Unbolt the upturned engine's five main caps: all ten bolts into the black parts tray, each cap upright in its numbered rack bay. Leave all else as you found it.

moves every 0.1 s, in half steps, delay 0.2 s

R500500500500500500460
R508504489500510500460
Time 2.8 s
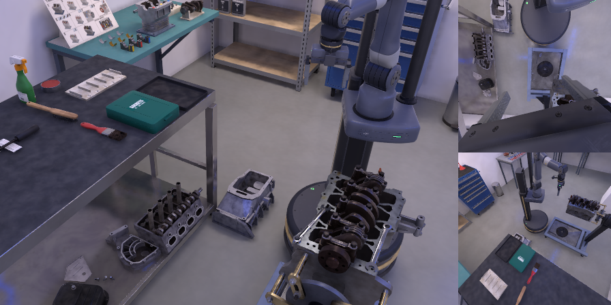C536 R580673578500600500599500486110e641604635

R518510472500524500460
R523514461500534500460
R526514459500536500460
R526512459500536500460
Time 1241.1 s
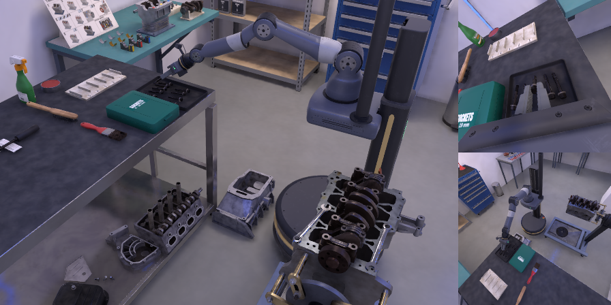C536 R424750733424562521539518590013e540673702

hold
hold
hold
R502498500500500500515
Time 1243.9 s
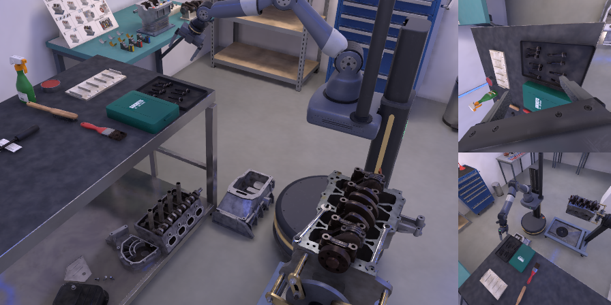C536 R453709718456589511581545463110e558635694

R575480470460578483500
R576482472466580481500
R578480472468582480500
R579478470473584478500
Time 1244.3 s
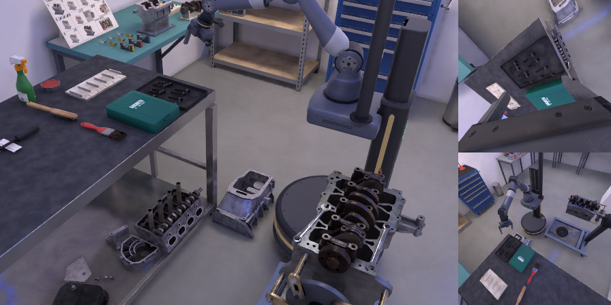C536 R469705712473596507547519414110e565628691

R577478470477584479500
R579478470481586477500
R576478474485582478500
R563482480490566481500
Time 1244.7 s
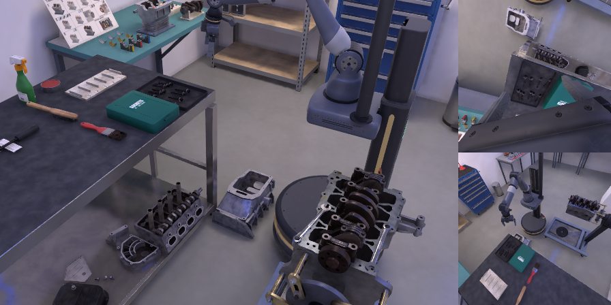C536 R483700707488599503496502400110e571622689

R546488486494548485500
R527496494497528490500
R510498497
hold
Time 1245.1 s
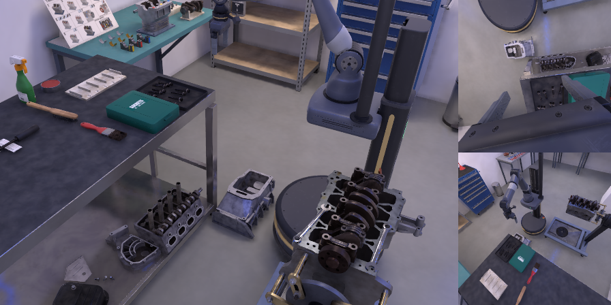C536 R493698704500600500459500409110e574619688

hold
hold
B500500504
B500501510
B499501517
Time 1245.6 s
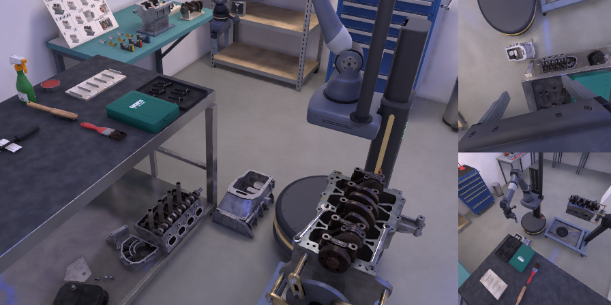C536 R493698703500600500460500409110e574620687

B499502524
B498502531
B498503537
B498503544
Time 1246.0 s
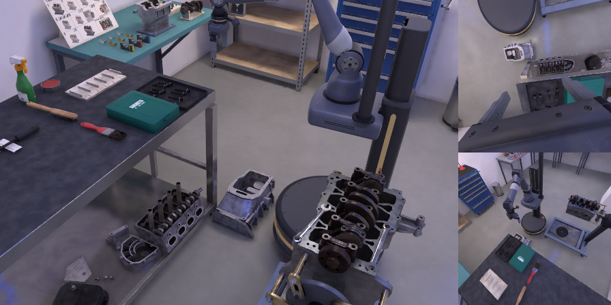C536 R491698692500600500466500406110e573620682

B498504550
B497504556
B497504561
B497505567
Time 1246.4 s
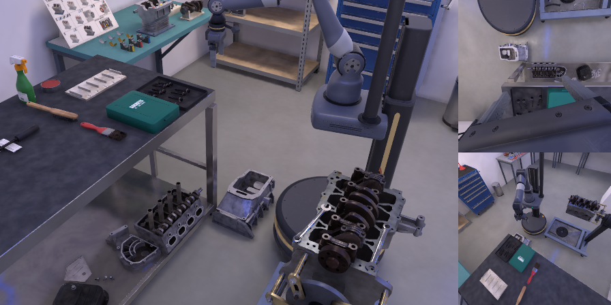C536 R490698668500600500480500402110e572620670

B496505570
B496505574
B496505577
B496506581
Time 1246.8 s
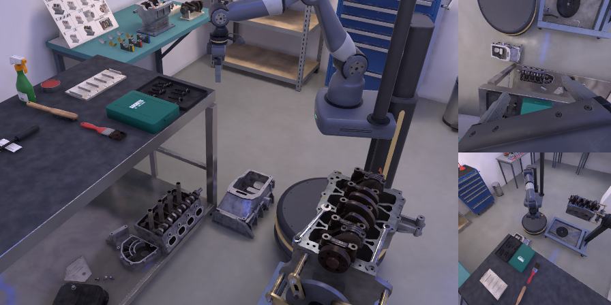C536 R495698635500600501501501400110e575620654

B496506582
B496506583
B496506585
B495506585
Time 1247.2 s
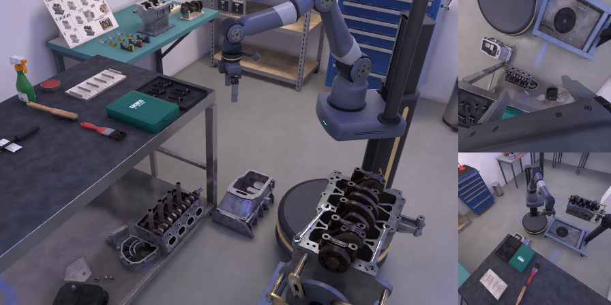C536 R509698597500600501526501403110e581620636

B495506585
B496506583
B496506582
B496506580
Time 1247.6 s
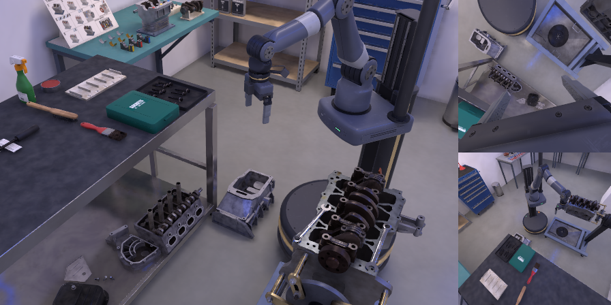C536 R532698564500600501549501413110e593620619

B496505577
B496505574
B496505569
B497505565
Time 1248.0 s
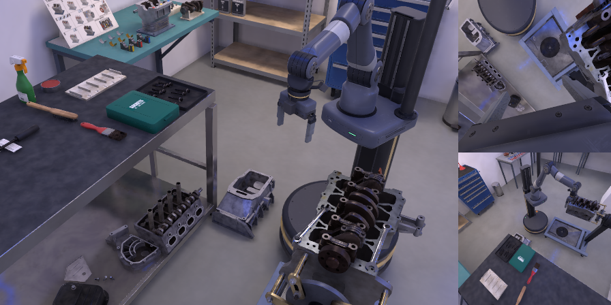C536 R561698539500600501568501427110e607620607

B497504560
B497504556
B498503549
B498503543
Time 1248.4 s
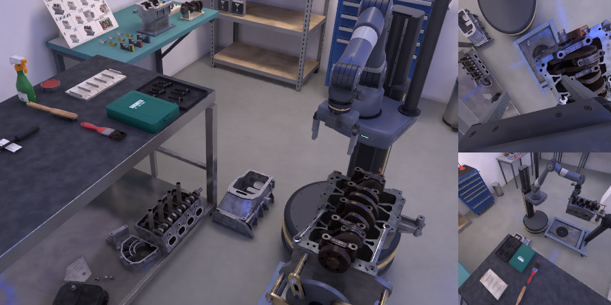C536 R587698524500600501580501441110e620620600

B498503537
B498502530
B499501523
B500501516
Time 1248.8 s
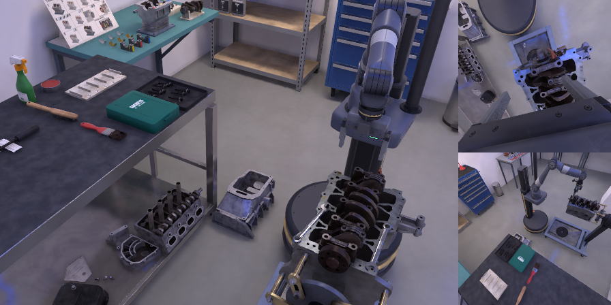C536 R604698518500600501587501450110e628620597

B500501509
hold
hold
hold
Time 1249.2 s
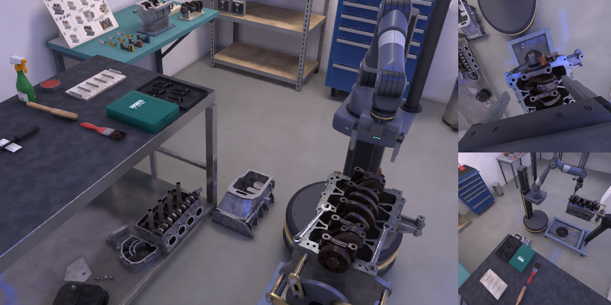C536 R609698517500600500588501453110e630620596

hold
R503510504
R507522505
R509536505
R509546505
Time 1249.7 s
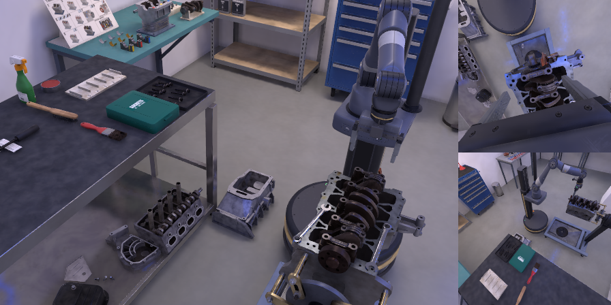C536 R610701517500600500588500453110e630620596

R505542505
R501530504
R499514504498498500500
hold
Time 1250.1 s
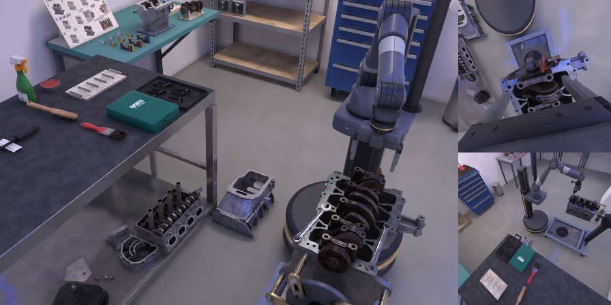C536 R611709517500600501588501453110e630621594

R497498504500500500500
hold
R500498502
hold
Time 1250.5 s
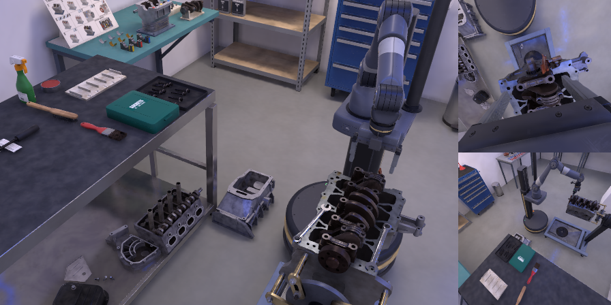C536 R611710518500600500588500453110e630621594

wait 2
R500506502
R498516500
R498526500
R498530500
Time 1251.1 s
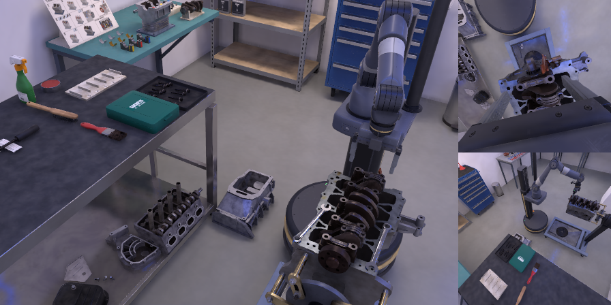C536 R611711517500600500588500453110e630621593

R500532502
R499532504
R499526504
R500520502
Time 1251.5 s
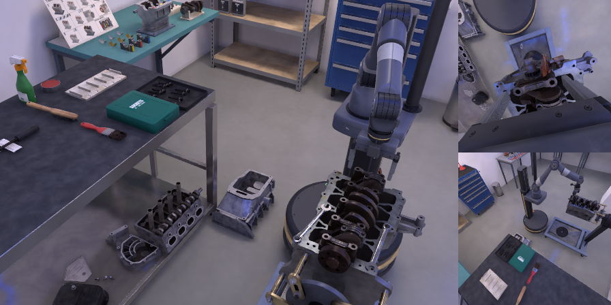C536 R611718517500600501588500453110e629623591

R500510502
hold
hold
R500498502500500500460
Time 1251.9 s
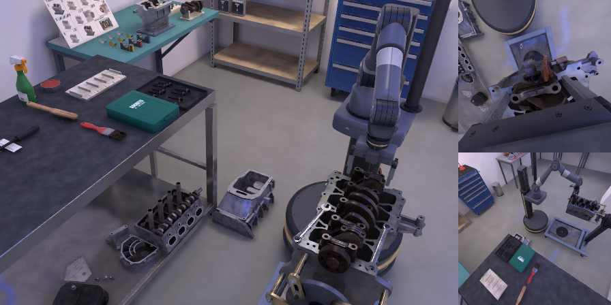C536 R611721517500600500588500453110e629624590

R500498502500500500460
R500498502500500500460
R500498502498500500460
R500498502498500500490
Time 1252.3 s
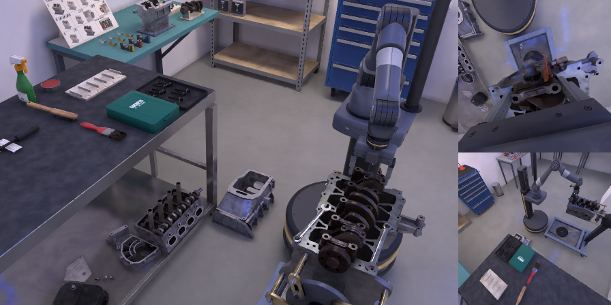C536 R611721517500600501588500453095e629624590

R500498502500500500490
R500498502500500500490
hold
hold
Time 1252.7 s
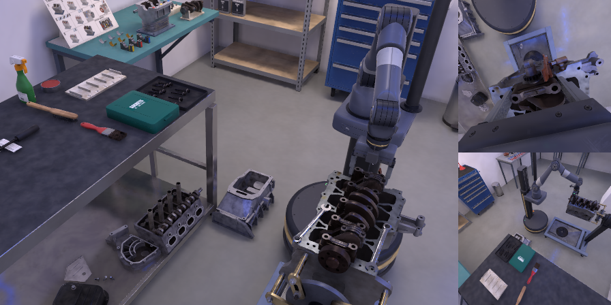C536 R611721517500600500588500453095e629624590

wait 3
R500496502
R500492502
R500490502
R500488502
R500488502
hold
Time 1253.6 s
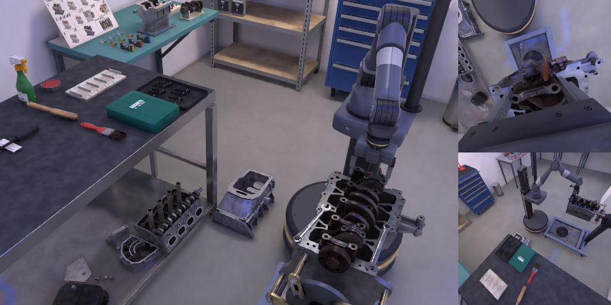C536 R611720517500600500588500453095e629624590

R499492504
hold
hold
R500496502
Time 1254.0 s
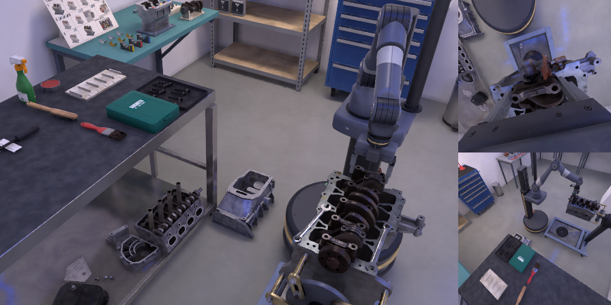C536 R611720517500600500588500453095e629623591

hold
R500494502
R500486502
R500478502
R499468504
R499460504
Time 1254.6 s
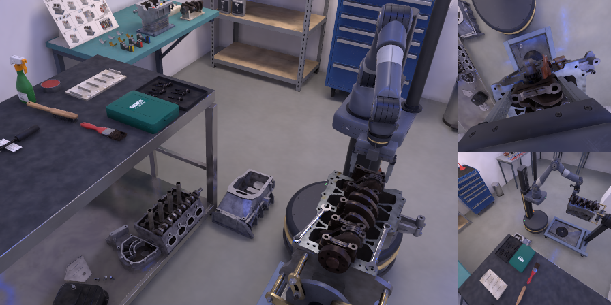C536 R611717517500600500588500453095e630623591

R499456504
R502456502
R502456502
R500454502
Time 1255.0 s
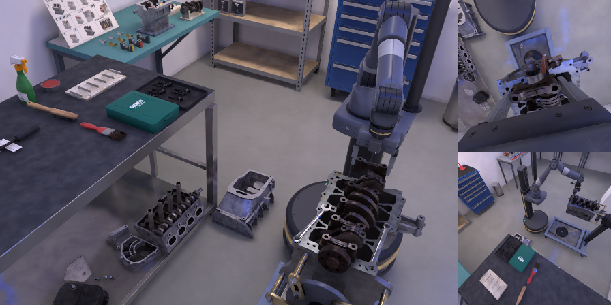C536 R611709517500600500588500453095e630621594

R499456504
R500458502
R500466502
R499474504
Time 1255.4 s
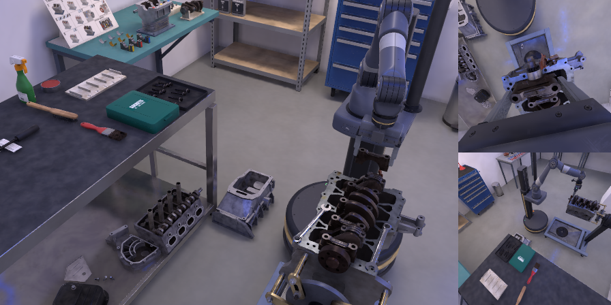C536 R611701517500600500588500453095e631619596

R499484504
hold
hold
hold
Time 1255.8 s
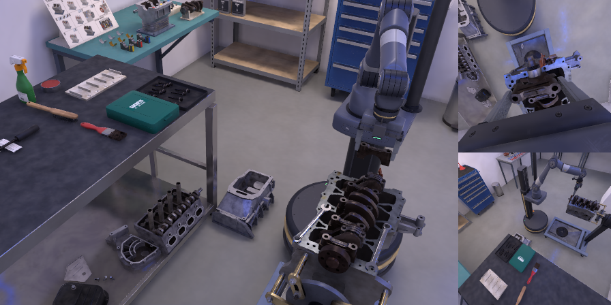C536 R611698517500600500588500453095e631619597

hold
B498499500
B492497499
B483494497
B473491495
B465488494
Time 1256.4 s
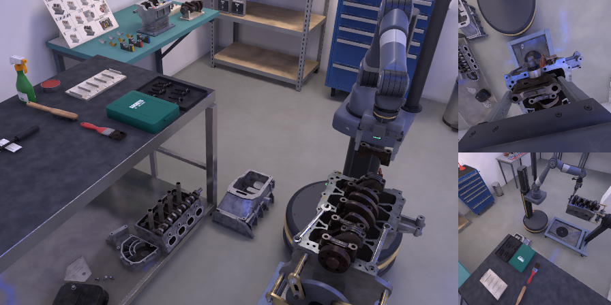C536 R611698519500600500588500453095e632619601

B457485493
B451483491
B444481490
B440479490
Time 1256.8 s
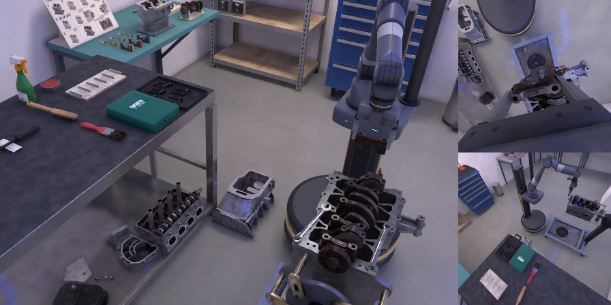C536 R612698537500600500587500451095e634619620

B438478489
B436478488
B435478489
B434477489
